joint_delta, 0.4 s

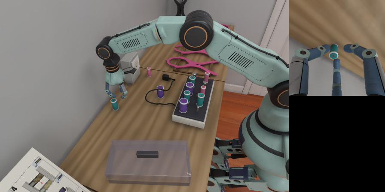R joints -8 43 56 -2 70 -90, 618 83 105, -1 0 -100, -14 99 0, 36, tips 0 -26 146, 23 13 146, -23 13 146. Torso joints 155. Base. Camera 193 627 716, 34 -64 -69, -92 -39 -9

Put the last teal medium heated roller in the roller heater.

R493586356500553505500t500500500i500500500m500500500 B500500500
